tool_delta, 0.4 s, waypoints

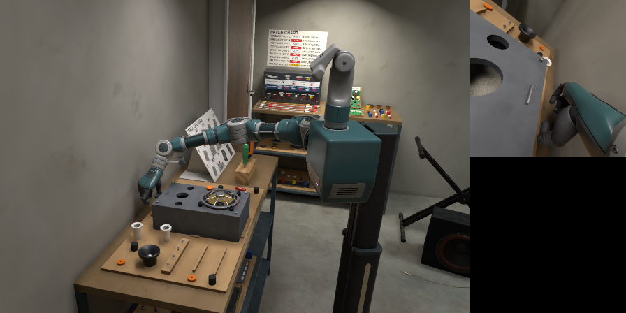R -319 764 1379, -4 100 2, -47 0 -88, 24, tips 16 20 106, 16 74 107, 7 44 74, -10 40 66, -21 40 59. Base. Camera 836, 1 37 93, 100 -2 0

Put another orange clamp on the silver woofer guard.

R503500563500500500499t500500500i500499500m500500500r500500500l500500500 B500500500
